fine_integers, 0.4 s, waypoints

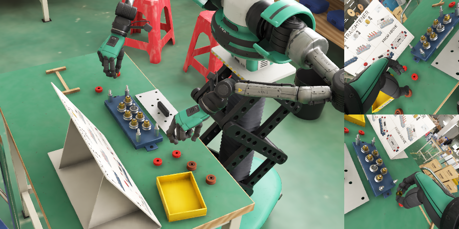R 461 -164 105, 0 0 -100, 84 55 0, 9, tips 15 33 124, 24 58 125, 6 57 125, -10 42 57, -22 42 51. L 400 240 92, 0 0 -100, -94 34 0, 41, tips 15 -19 124, 23 -75 125, 6 -75 125, -10 -40 66, -21 -40 59. Base. Camera 997 1160 1053, -40 -67 -62, -88 48 5
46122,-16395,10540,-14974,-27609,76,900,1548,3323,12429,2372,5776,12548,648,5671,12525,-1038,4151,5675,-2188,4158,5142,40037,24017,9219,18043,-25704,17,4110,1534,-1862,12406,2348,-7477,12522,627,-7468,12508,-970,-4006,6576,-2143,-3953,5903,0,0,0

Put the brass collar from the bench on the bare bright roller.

45913,-8425,10955,-19194,-24868,-43,0,1640,4387,12134,2305,5177,12346,618,5164,12311,-1062,4177,5666,-2150,4157,5124,40042,24021,9228,18041,-25704,23,4138,1524,-1880,12405,2350,-7457,12520,630,-7461,12512,-971,-4006,6589,-2119,-3947,5843,2,-10,-1
